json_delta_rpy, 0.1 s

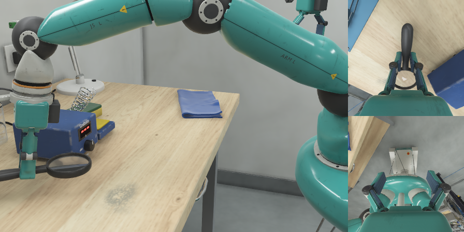R 407 -51 1087, 0 0 -100, 0 -100 0, 96. L 252 785 942, 1 18 -98, 100 -7 0, 20. Camera -406 833 1270, 83 -44 -35, -47 -88 0

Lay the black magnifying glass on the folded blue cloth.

{"left": {"position": {"x": -8.9, "y": -19.8, "z": 0.3}, "rotation": {"roll": -0.2, "pitch": -0.1, "yaw": 0.7}, "grip": 0.00}}
